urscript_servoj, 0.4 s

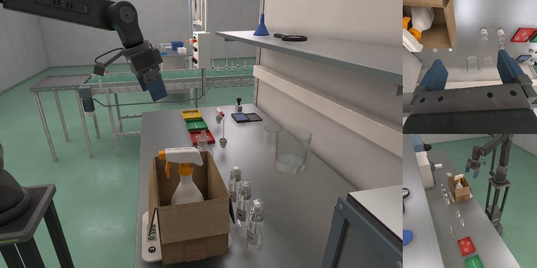R joints -24 -1 105 -3 59 12, 382 110 349, 28 7 -96, -24 97 0, 94. Camera 384 -565 522, 16 89 -42, 98 -19 -2
servoj([-0.4261, -0.0176, 1.8296, -0.0586, 1.0368, 0.2013])
rq_move(0)

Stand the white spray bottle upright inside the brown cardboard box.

halt
